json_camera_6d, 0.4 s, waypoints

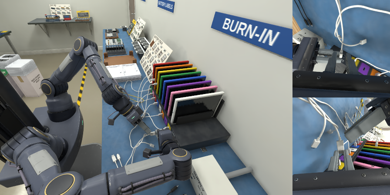R 55 167 624, -22 -15 96, -11 -98 -18, 11. L 4 148 618, 65 72 26, -21 -16 96, 22. Base. Camera 607, 1 -77 -64
{"right": {"position": [0.055, 0.167, 0.624], "rotation": [-0.970, 0.146, -0.193, -0.111, -0.977, -0.181], "gripper": 0.011}, "left": {"position": [0.004, 0.148, 0.618], "rotation": [-0.733, 0.679, -0.051, -0.214, -0.159, 0.964], "gripper": 0.022}, "base": [0.000, 0.000, 0.000]}

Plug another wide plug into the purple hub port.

{"right": {"position": [0.055, 0.168, 0.624], "rotation": [-0.970, 0.145, -0.193, -0.110, -0.978, -0.180], "gripper": 0.009}, "left": {"position": [0.004, 0.148, 0.619], "rotation": [-0.732, 0.679, -0.049, -0.214, -0.161, 0.963], "gripper": 0.022}, "base": [0.000, 0.000, 0.000]}
